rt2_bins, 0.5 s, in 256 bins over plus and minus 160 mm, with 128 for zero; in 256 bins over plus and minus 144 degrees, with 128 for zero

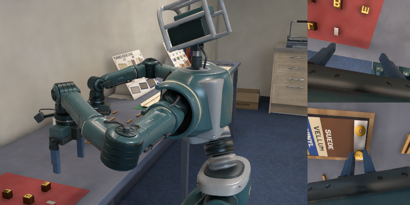R 488 -89 33, -1 0 -100, 96 28 -1, 20. L 311 388 116, 0 0 -100, -2 -100 0, 109. Base. Camera -267 1193 557, 35 -90 -26, -93 -36 0

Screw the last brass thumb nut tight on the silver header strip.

0 129 128 128 128 128 92 231 128 128 128 128 128 128 2 128 128 128
